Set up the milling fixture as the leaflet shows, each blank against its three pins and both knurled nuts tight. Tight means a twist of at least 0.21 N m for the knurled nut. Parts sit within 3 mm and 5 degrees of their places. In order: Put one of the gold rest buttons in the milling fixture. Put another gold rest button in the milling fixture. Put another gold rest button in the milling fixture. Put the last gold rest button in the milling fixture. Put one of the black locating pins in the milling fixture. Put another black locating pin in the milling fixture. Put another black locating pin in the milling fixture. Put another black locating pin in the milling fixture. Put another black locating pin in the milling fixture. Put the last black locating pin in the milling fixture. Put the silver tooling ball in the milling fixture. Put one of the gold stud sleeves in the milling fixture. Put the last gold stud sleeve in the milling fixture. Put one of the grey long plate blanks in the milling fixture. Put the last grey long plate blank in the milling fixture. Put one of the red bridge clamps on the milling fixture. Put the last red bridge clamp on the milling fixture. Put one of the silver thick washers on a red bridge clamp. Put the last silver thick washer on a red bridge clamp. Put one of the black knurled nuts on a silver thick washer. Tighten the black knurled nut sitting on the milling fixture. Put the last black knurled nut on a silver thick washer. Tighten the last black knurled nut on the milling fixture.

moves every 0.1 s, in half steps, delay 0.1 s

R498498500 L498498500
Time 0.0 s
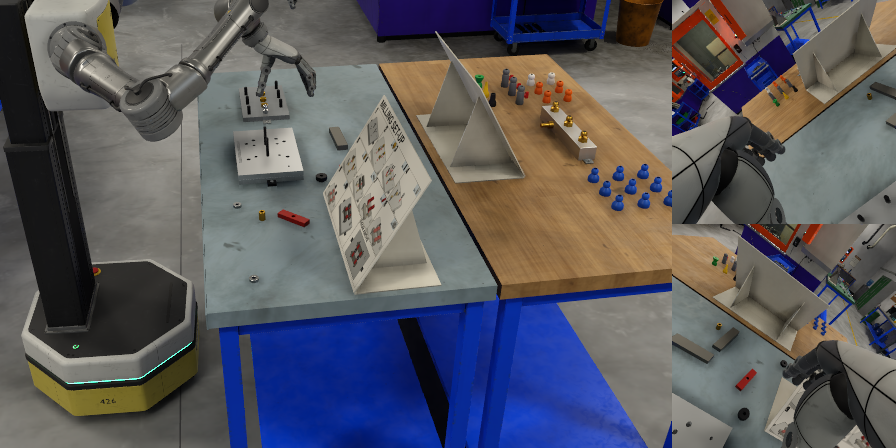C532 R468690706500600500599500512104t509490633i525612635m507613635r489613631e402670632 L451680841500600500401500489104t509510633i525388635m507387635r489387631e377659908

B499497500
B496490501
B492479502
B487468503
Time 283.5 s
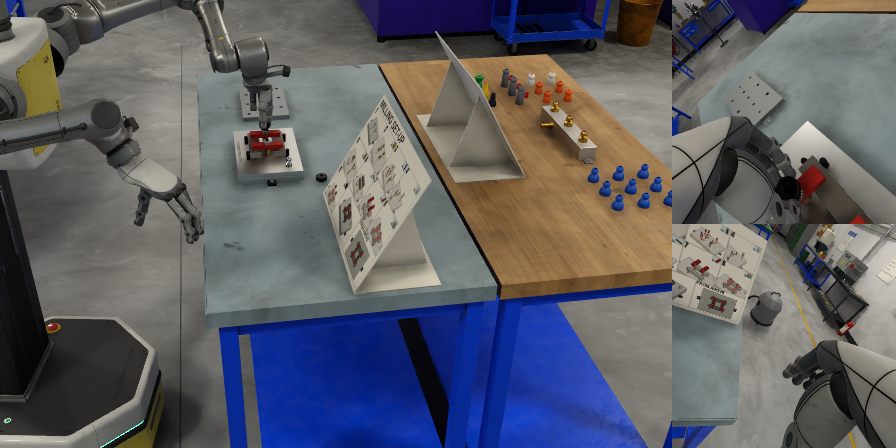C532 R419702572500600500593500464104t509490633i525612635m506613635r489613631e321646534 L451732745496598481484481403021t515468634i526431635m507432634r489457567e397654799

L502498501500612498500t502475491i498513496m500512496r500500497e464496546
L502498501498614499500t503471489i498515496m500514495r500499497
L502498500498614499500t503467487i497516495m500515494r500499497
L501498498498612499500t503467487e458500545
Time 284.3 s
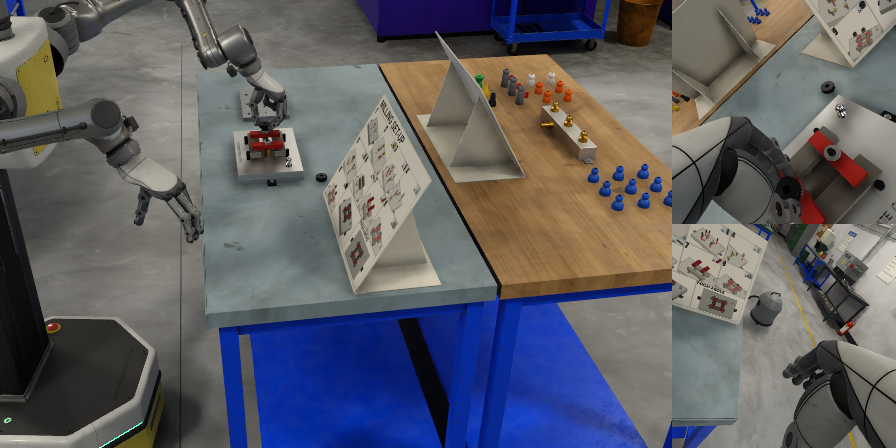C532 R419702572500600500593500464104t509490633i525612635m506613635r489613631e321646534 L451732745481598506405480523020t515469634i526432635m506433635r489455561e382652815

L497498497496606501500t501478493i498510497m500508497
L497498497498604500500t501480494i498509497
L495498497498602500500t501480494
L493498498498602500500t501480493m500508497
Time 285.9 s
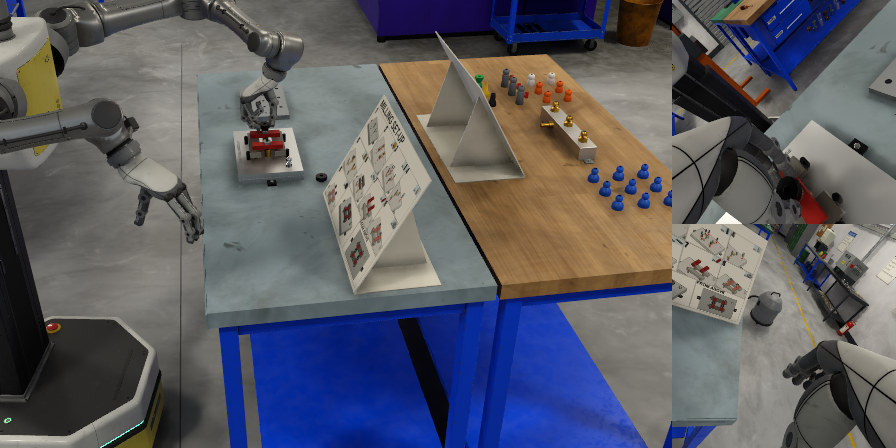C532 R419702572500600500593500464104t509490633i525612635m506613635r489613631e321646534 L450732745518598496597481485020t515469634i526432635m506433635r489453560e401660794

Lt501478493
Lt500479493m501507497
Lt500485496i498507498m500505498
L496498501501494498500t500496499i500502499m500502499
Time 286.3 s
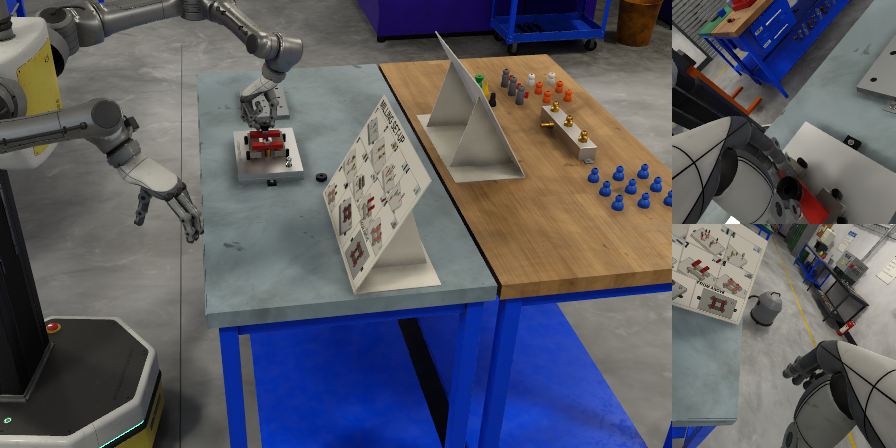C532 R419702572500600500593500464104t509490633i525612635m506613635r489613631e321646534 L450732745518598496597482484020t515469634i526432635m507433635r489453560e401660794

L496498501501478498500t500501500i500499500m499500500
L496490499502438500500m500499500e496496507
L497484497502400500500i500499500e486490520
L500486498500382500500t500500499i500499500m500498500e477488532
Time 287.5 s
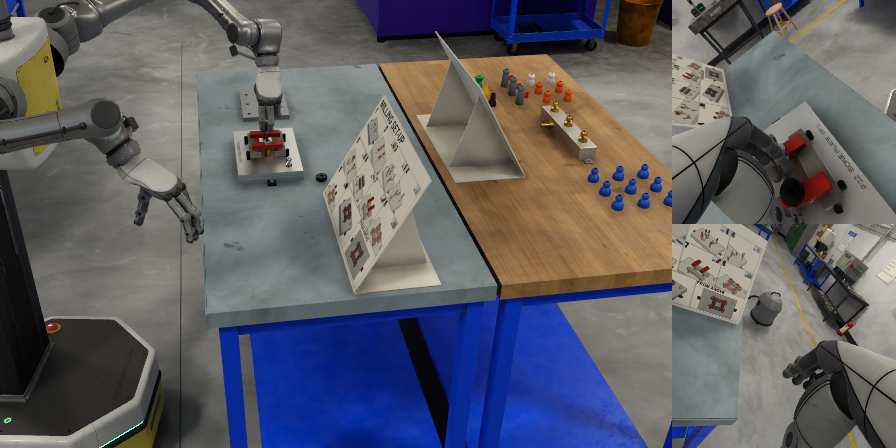C532 R419702572500600500593500464104t509490633i525612635m506613635r489613631e321646534 L451730745492598519462480590037t514476634i525423635m506423635r489456570e384650813

L499500504500394498500
L499500502500392498500e489514513
L499500504500384498500
L500500508501378498500
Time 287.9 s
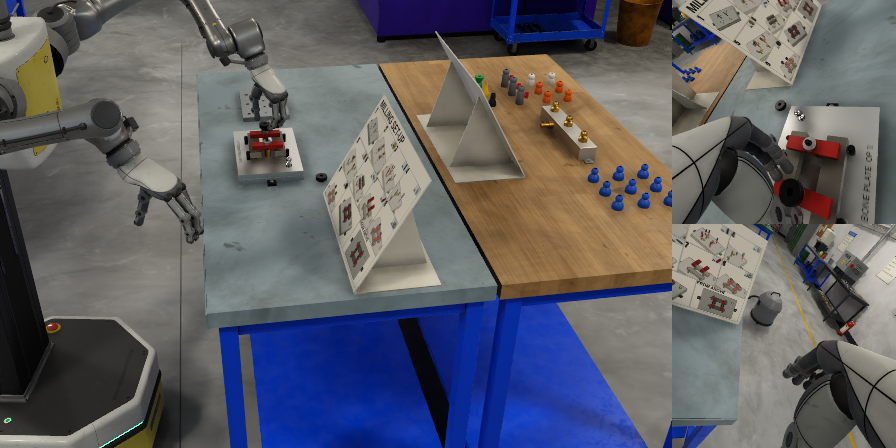C532 R419702572500600500593500464104t509490633i525612635m506613635r489613631e321646534 L451730745480598507409479536037t514476634i525423635m507422635r489457571e381650816

L499498506501378498500
L499498504501378498500
L497498505503378497500
L495498505504378499500e553502446
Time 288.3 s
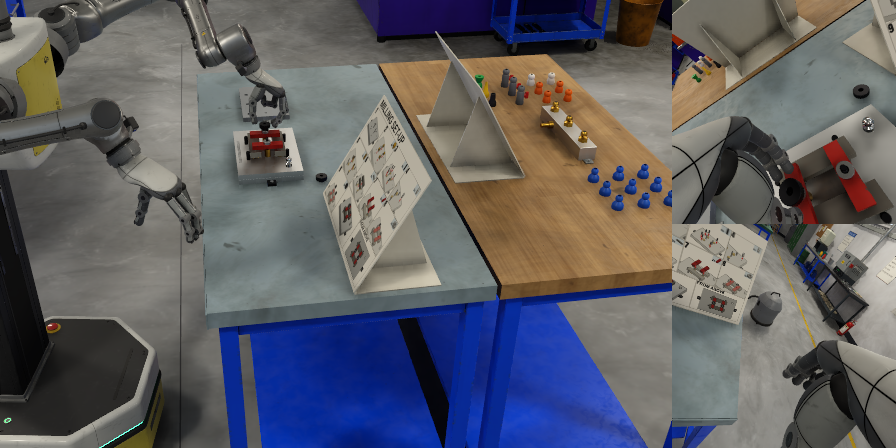C532 R419702572500600500593500464104t509490633i525612635m506613635r489613631e321646534 L451730745483598489414480453037t514476634i525423635m507422635r489457571e387653811

L495498505502378500500
L495502505502378501500e550490436
L493512504504380501500
L494508501504410501500
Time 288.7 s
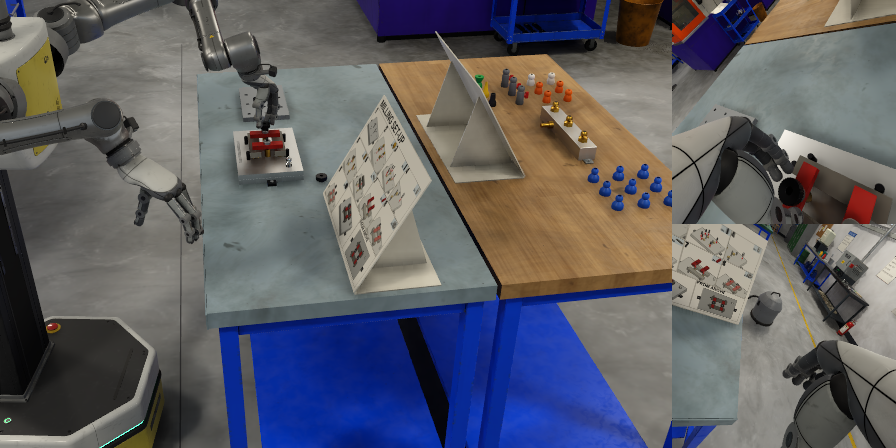C532 R419702572500600500593500464104t509490633i525612635m506613635r489613631e321646534 L451731746497598480481479404037t514476634i525423635m507422635r489457571e396652800

L496504501504456501500
L497500505502488501500
L497498505
hold
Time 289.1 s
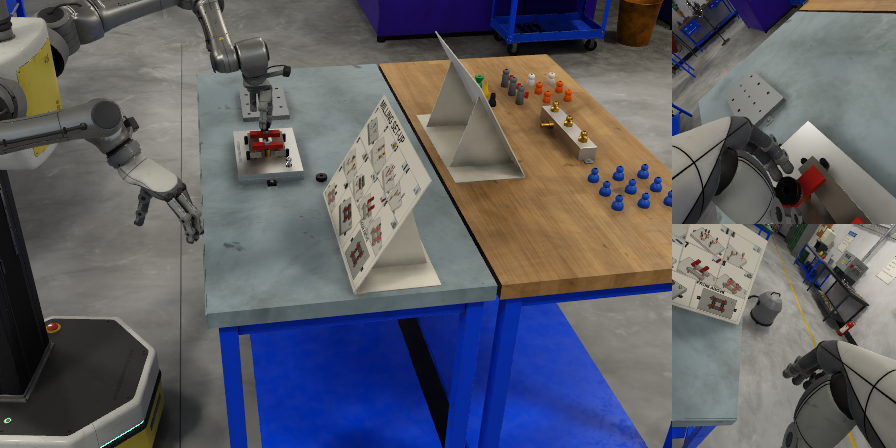C532 R419702572500600500593500464104t509490633i525612635m506613635r489613631e321646534 L450732746500598481501481402037t514476634i525423635m507422635r489457571e398653797

Lt500497500i500504500m500503500
Lt501493500i500507500m500507500
Lt501491500i500510500m500510500
Lt501497500i500505500m500504500
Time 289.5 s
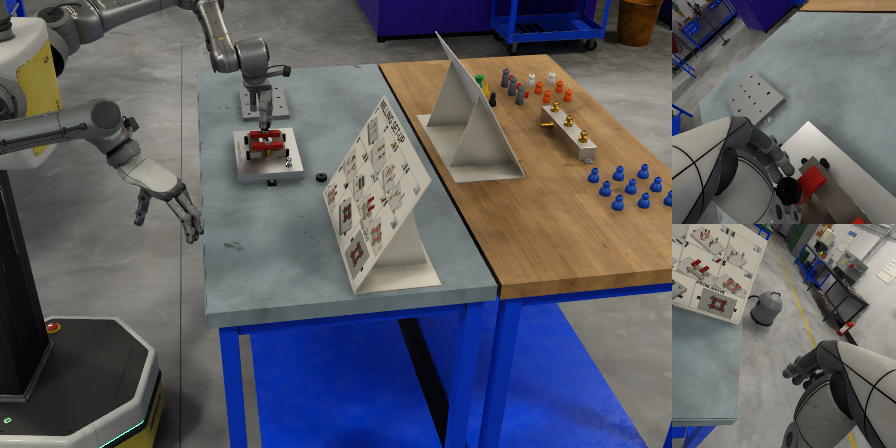C532 R419702572500600500593500464104t509490633i525612635m506613635r489613631e321646534 L451732746500598481501481402026t515471634i526429635m507429635r489457571e398653797

Lt500502500i500504500m500504500
Lt501492498i499504499m499503499
Lt502477493i498510497m499510496r500499497
Lt504465487i498515494m499515493r500500497
L499498502500528500500t504465486i498516494m499515493r500500497e495494505
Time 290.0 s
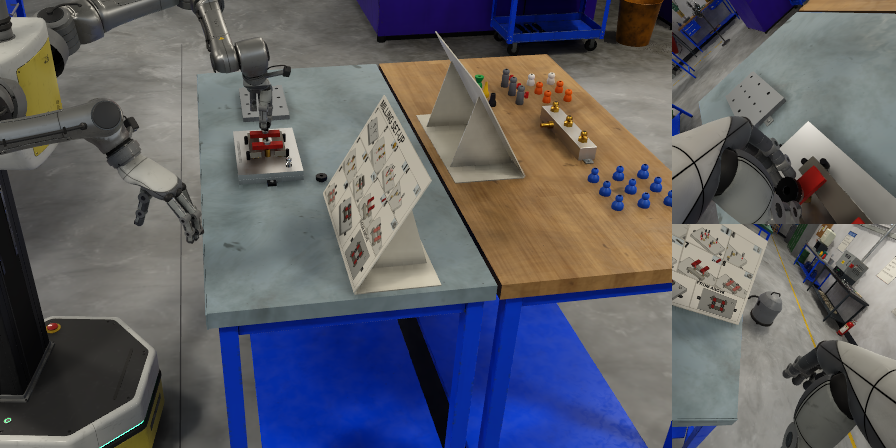C532 R419702572500600500593500464104t509490633i525612635m506613635r489613631e321646534 L451732746500598481501481402021t515469634i525432635m507431635r489456569e398653797

L500498502500572500500t503472490i498513495m500512495r500500497
L502498501498604499500t502474491i498512496r500500497
L502498501498614499500t503471489i498514495m500513495r500500497e462500548
L502498500498616499500t503469488i498515495m499514494r500499497
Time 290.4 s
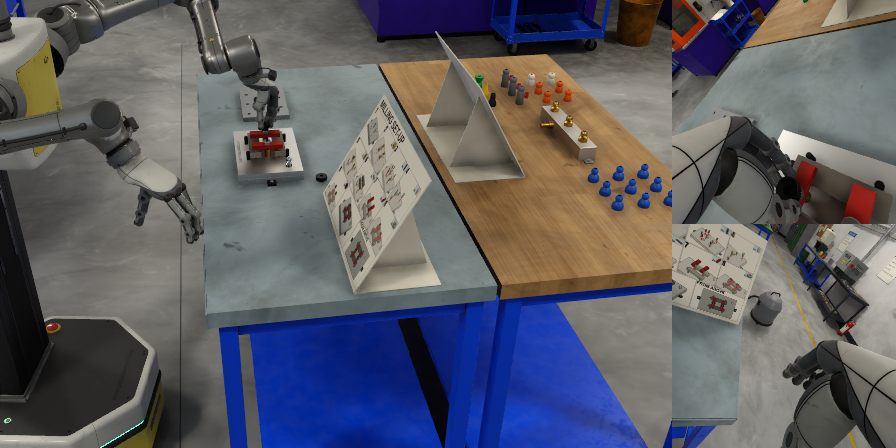C532 R419702572500600500593500464104t509490633i525612635m506613635r489613631e321646534 L451732746488598485442481421021t515469634i526433635m507432634r489456565e393652804

L501498498498616499500t503469488r500499497
L501498498498614499500t502471489i497514495m500513495r500499497e457498543
L501498498498614499500t502473490i497513495m500512495r500499498
L499498496498614499500t502473491i497512496m500511496r500499498
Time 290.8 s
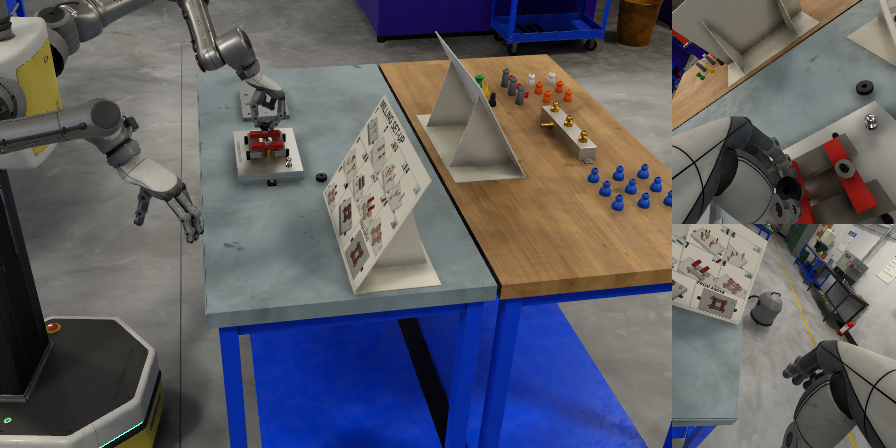C532 R419702572500600500593500464104t509490633i525612635m506613635r489613631e321646534 L451732745480598499402480490020t515469634i526433635m507432634r489455561e384652813

L499498496498616500500t502474491r500499499
L497498497498612500500t502475491m500510496r500499499e491484504
L497498497496608499500t502475491i498512496
L495498497496604501500t502475492
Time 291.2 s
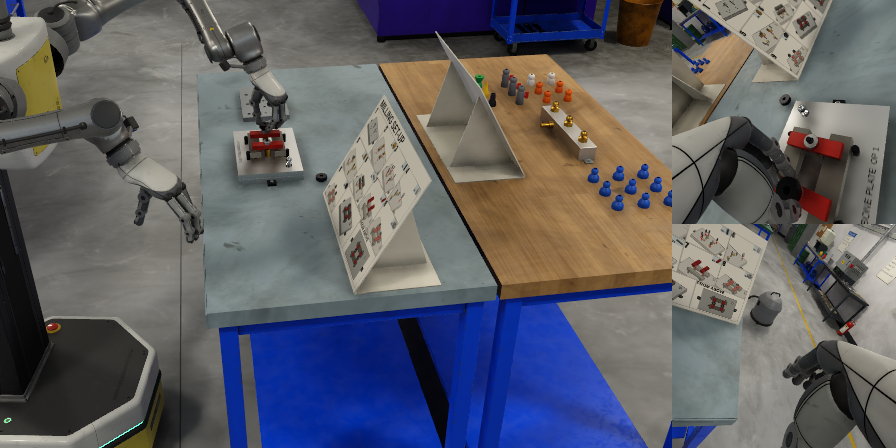C532 R419702572500600500593500464104t509490633i525612635m506613635r489613631e321646534 L451732745485598513426480564020t515469634i526433635m506432634r489454560e381649815

L495498497498602500500t502475491
L495498497500604500500t502475491
L494498499500610500500t502475491
L494498499499612502500t502474491e544532462
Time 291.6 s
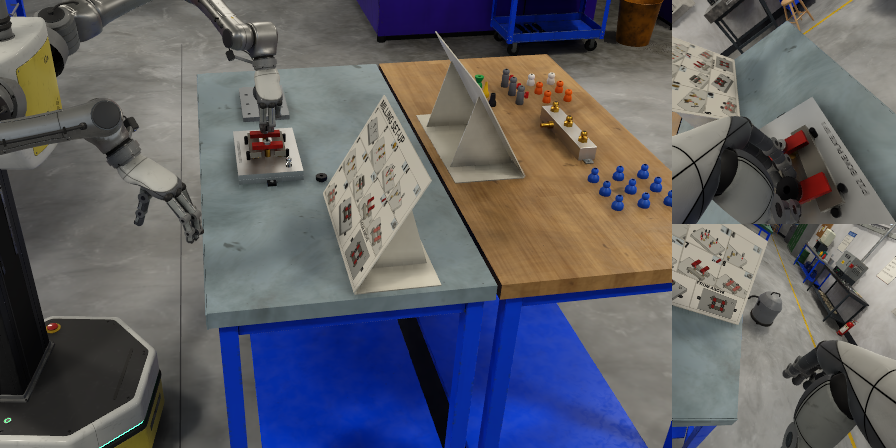C532 R419702572500600500593500464104t509490633i525612635m506613635r489613631e321646534 L451732745499598520491480598020t515469634i526433635m507432634r489454560e386653812

L494498499499614502500t502474491m500511496
L492498502500614502500t502474491e551526448
L492498502502616501500t501474491e548520445
L493498504502614501500t501474491e548516443
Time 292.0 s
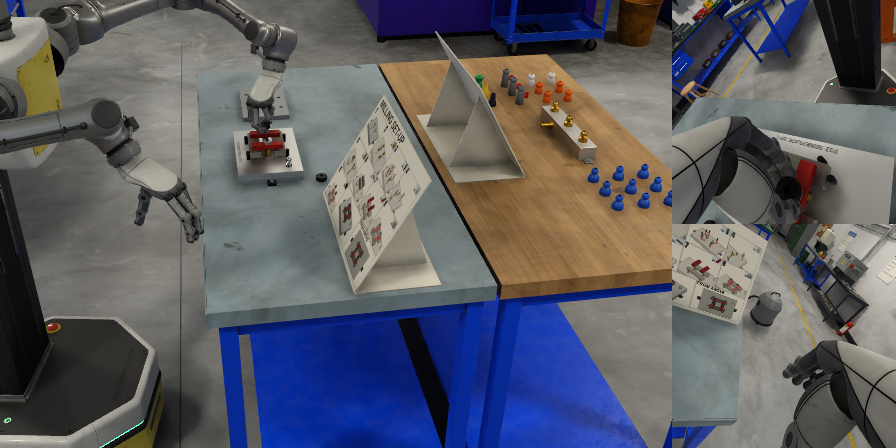C532 R419702572500600500593500464104t509490633i525612635m506613635r489613631e321646534 L450732745514598513566481573020t515469634i526433635m507432635r489454560e394657803

L495498503502614501500t501474491e537516450
L495500505502614501500t501474491m499510496
L495500505502614500500t501475491e527508460
L497498505502602500500t501475491
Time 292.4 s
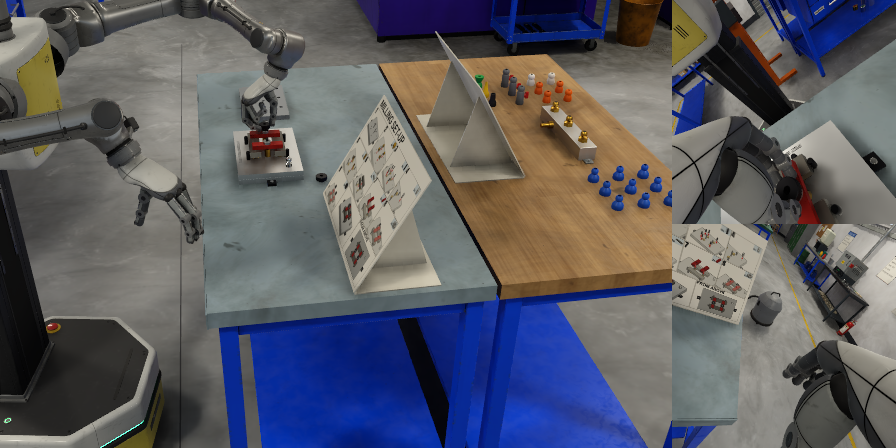C532 R419702572500600500593500464104t509490633i525612635m506613635r489613631e321646534 L450732745519598499598481501020t515469634i526433635m506432634r489454560e400660795

L497498503502560500500t501474491
Lt501474491
L496498501502502500500t501474491
L496498501502500500500t501474491
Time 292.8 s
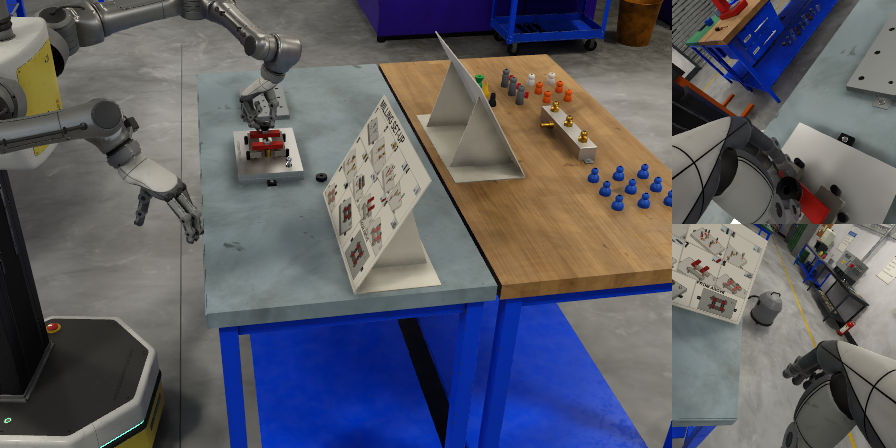C532 R419702572500600500593500464104t509490633i525612635m506613635r489613631e321646534 L450732745518598494595481475020t515469634i526433635m506432634r489454560e401660794

L496498501502498500500t500483495i498508498m500507498
L496498501502492500500t500496499i500502499m500502499
L496496501500476500500t500501500i500499500m500499500
L496490499500438498500e496492507
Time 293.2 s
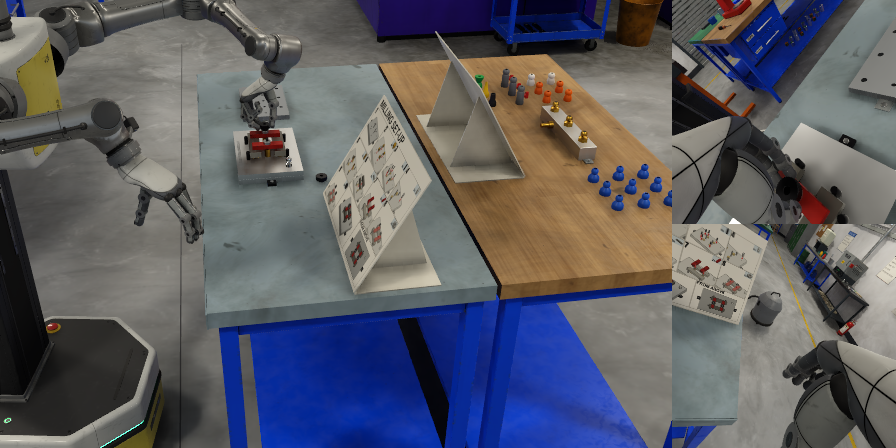C532 R419702572500600500593500464104t509490633i525612635m506613635r489613631e321646534 L450732745518598497597482482023t515471634i526432635m506432635r489454560e401660794

L497486497500404498500i500499500m500499500
L500488498500390500500t500500499i500499500m500499500
L500494498498386500500t500503500i500497500m500496500e476494535
L502496500498386499500t499506500i500493500m500493500r500502504
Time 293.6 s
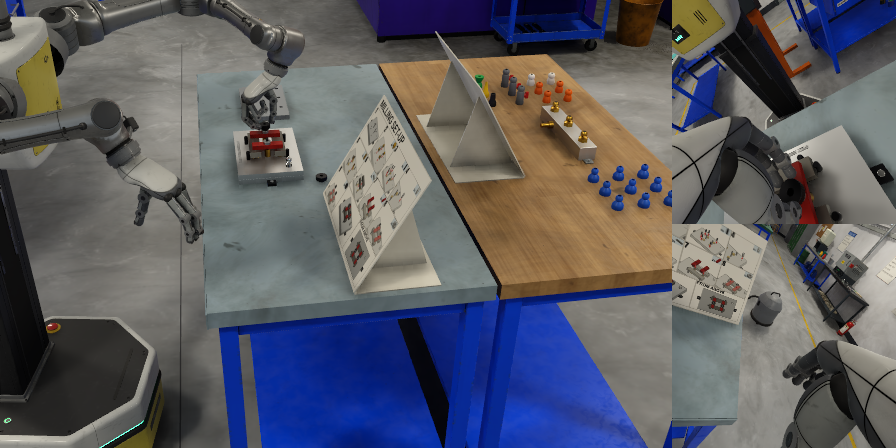C532 R419702572500600500593500464104t509490633i525612635m506613635r489613631e321646534 L450731745516598511583481552025t515472633i526430635m506430635r489454560e397658799

L502496500498386499500r500503507e463482544
L502498500498386500500t500502500i499496500r500503507
L502498500498386499500i499498500m501498500r500501506
L502498501498386499500m501499501r500500504e458472539
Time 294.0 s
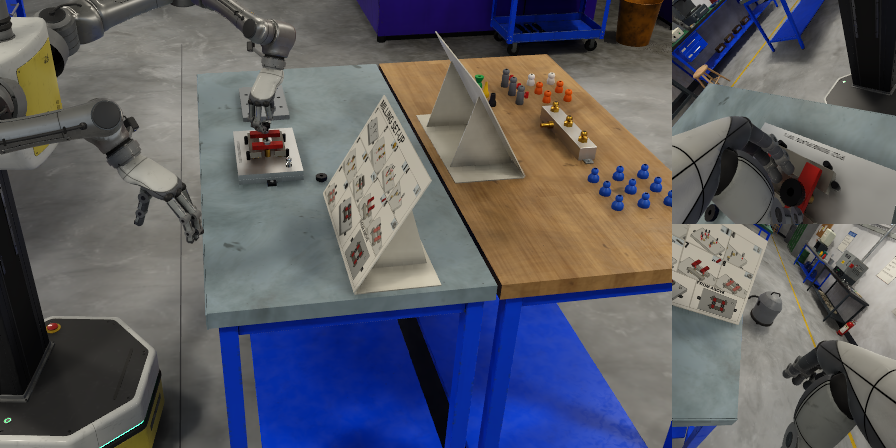C532 R419702572500600500593500464104t509490633i525612635m506613635r489613631e321646534 L450730745503598520519480596036t514476634i526424635m506424635r489457568e389654808

L503498503498388499500r500499503
L503496503500392498500
L501498504500396498500r500500501
L500498502499398496500
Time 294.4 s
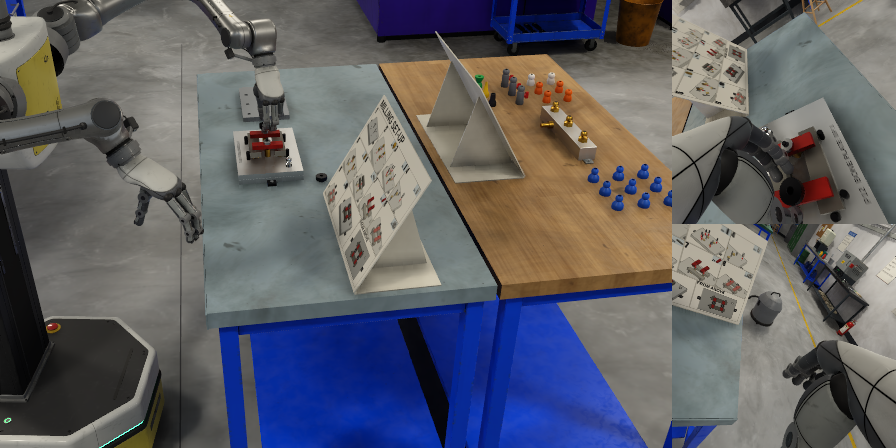C532 R419702572500600500593500464104t509490633i525612635m506613635r489613631e321646534 L451730745488598517445479581036t514475634i525423635m507423636r489456571e382647813

L500498502499398496500
L499498504499394496500e499506502
L499500506500390498500
L499500506500388498500
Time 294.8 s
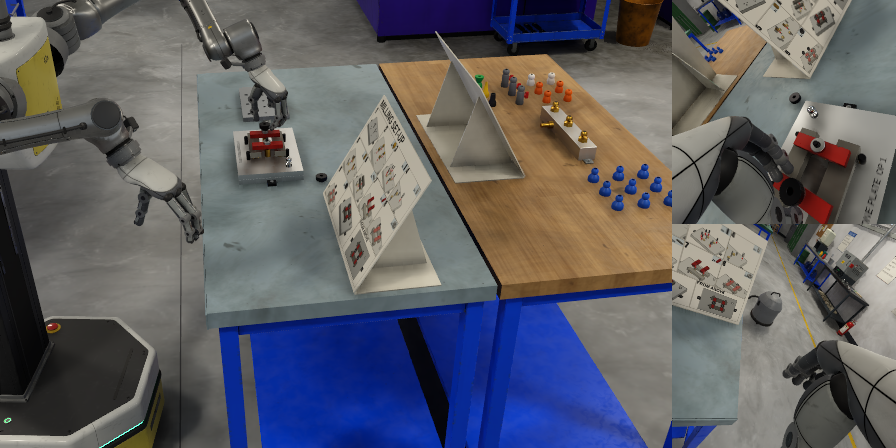C532 R419702572500600500593500464104t509490633i525612635m506613635r489613631e321646534 L451730745480598504404480520036t514475634i525423635m507423636r489457571e381648814

L499498504501386498500e534506471
L497498505501386498500
L497498505502386500500e546498452
L495498505502386500500
